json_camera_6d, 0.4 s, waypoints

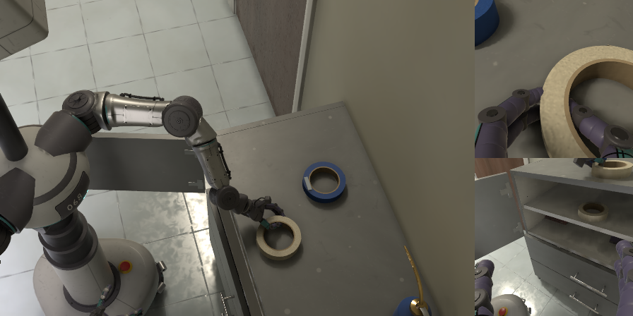R -266 334 1554, 59 -47 65, 78 53 -33, 83, tips 0 -50 96, 8 49 97, -8 49 97. L 108 159 1698, 82 38 43, -13 85 -51, 10, tips 0 10 95, 8 -10 96, -8 -11 96. Camera 2358, 0 -51 -86
{"right": {"position": [-0.266, 0.334, 1.554], "rotation": [0.187, -0.707, -0.682, 0.783, 0.527, -0.331], "gripper": 0.083, "thumb": [0.000, -0.050, 0.096], "index": [0.008, 0.049, 0.097], "middle": [-0.008, 0.049, 0.097]}, "left": {"position": [0.108, 0.159, 1.698], "rotation": [0.559, -0.357, -0.748, -0.133, 0.852, -0.506], "gripper": 0.010, "thumb": [0.000, 0.010, 0.095], "index": [0.008, -0.010, 0.096], "middle": [-0.008, -0.011, 0.096]}}

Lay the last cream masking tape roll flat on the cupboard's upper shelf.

{"right": {"position": [-0.266, 0.333, 1.554], "rotation": [0.187, -0.707, -0.682, 0.783, 0.526, -0.331], "gripper": 0.083, "thumb": [0.000, -0.050, 0.096], "index": [0.008, 0.049, 0.097], "middle": [-0.008, 0.049, 0.097]}, "left": {"position": [0.108, 0.157, 1.693], "rotation": [0.559, -0.357, -0.749, -0.133, 0.852, -0.506], "gripper": 0.000, "thumb": [0.000, -0.022, 0.065], "index": [0.008, 0.019, 0.076], "middle": [-0.008, 0.020, 0.076]}}
